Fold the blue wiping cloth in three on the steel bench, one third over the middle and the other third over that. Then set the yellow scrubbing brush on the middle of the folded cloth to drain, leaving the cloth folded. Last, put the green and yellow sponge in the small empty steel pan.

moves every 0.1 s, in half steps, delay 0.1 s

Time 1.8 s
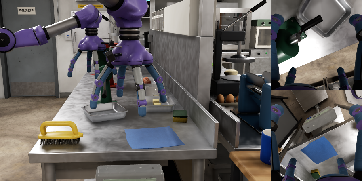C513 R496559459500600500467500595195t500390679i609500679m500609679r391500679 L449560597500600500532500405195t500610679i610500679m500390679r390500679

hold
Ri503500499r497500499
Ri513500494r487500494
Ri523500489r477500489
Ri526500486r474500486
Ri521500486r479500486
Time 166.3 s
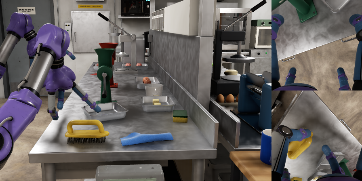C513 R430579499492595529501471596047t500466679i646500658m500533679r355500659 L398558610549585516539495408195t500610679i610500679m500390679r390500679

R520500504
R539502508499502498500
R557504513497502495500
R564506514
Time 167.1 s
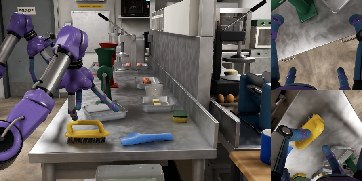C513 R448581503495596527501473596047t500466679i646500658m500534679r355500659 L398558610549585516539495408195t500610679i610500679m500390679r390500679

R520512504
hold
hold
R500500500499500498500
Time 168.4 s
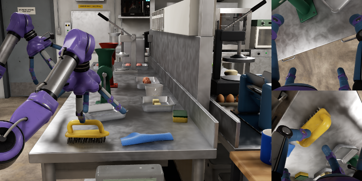C513 R453583503497596527501473596047t500466679i646500658m500534679r355500659 L398558610549585516539495408195t500610679i610500679m500390679r390500679

R500510500
R500522500
R499528498499500503500
R499526498
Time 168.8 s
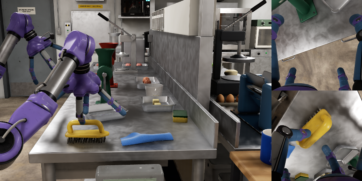C513 R453585503497596527501473596047t500466679i646500658m500534679r355500659 L398558610549585516539495408195t500610679i610500679m500390679r390500679

R500524500498500501500
R500520500498500501500
R500512500
hold
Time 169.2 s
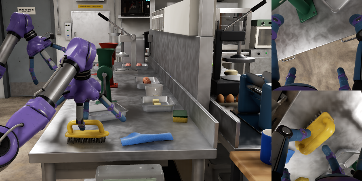C513 R453591503495597526501474597047t500466679i646500658m500534679r355500659 L398558610549585516539495408195t500610679i610500679m500390679r390500679

R500500500
hold
Rt500505500m500494500
hold
Rt500505500m500494500
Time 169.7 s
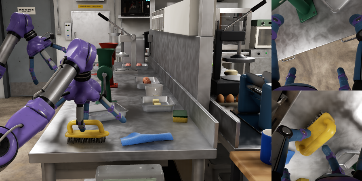C513 R453591503495597526501475597045t500468679i646500658m500532679r355500659 L398558610549585516539495408195t500610679i610500679m500390679r390500679

Rt500505500m500494499
Rt500504500m500494499
Rt500505500m500495500
Rt500505500m500501500
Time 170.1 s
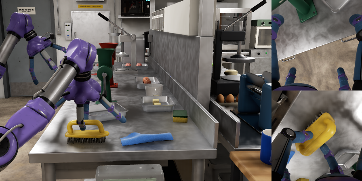C513 R453591503495597526501475597031t500474679i646500658m500525679r355500659 L398558610549585516539495408195t500610679i610500679m500390679r390500679

Rt500505500m500502500
Rt500505500
Rt500505500
Rt500502498m500496498
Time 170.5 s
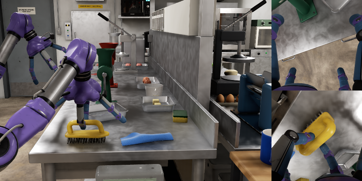C513 R453591503495597526501474597026t500480679i646500658m500525679r355500659 L398558610549585516539495408195t500610679i610500679m500390679r390500679

Rt500508495i495500504m500485493r502500502
Rt500514490i492500506m500475486r506500505
Rt500518489i492500506m500473484r509500507
Ri492500506r509500507
